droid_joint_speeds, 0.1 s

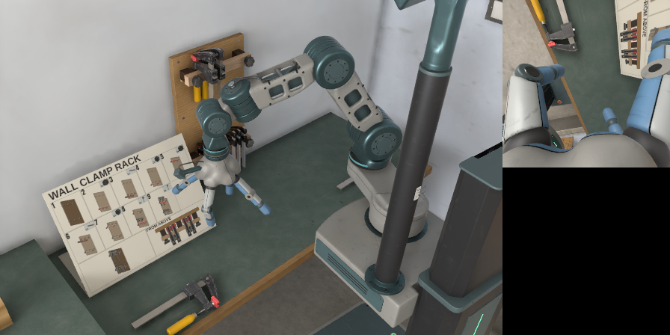R joints 17 -89 27 91 -1 64 128, 341 349 221, -2 -2 -100, 59 -81 1, 105, tips 0 -62 157, 124 0 138, 0 62 158, -124 0 138. Torso joints 551. Base. Camera -533 855 1119, 65 -45 -61, -57 -82 0

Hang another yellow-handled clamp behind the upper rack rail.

[-0.31, 0.08, 0.51, -0.29, -0.02, -0.22, 0.69, 0.35, 0.000, 0.000, 0.000, 0.000, 0.000, 0.000, 0.000, 0.000, 0.000, 0.000, 0.000, 0.000, 0.000, 0.000, 0.000, 0.00]
